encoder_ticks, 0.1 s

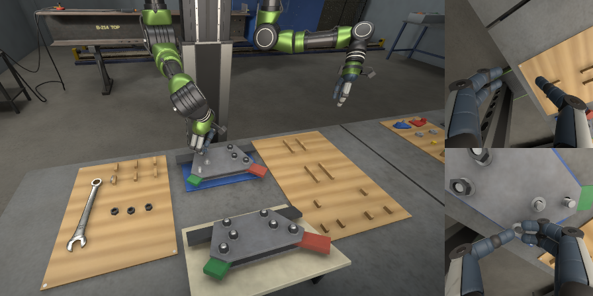R joints -7 0 84 32 -108 55, 405 -126 57, 1 0 -100, 71 -71 1, 9, tips 0 -15 128, 12 12 131, -12 10 131. L joints 52 -6 108 40 -97 101, 349 452 164, -1 0 -100, 83 -56 0, 55, tips 0 37 146, 12 -35 146, -12 -36 146. Torso joints 843. Base. Camera 969 -243 537, -74 24 -63, 28 96 4
1969,2049,3004,2412,817,2677,9,0,-15,128,12,12,131,-12,10,131,2642,1983,3277,2505,939,3193,55,0,37,146,12,-35,146,-12,-36,146,843,0,0,2048

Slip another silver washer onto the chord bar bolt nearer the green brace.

1970,2049,3002,2411,819,2675,0,0,-11,126,12,9,130,-12,9,130,2642,1983,3277,2505,940,3193,55,0,37,146,12,-35,146,-12,-36,146,843,0,0,2048
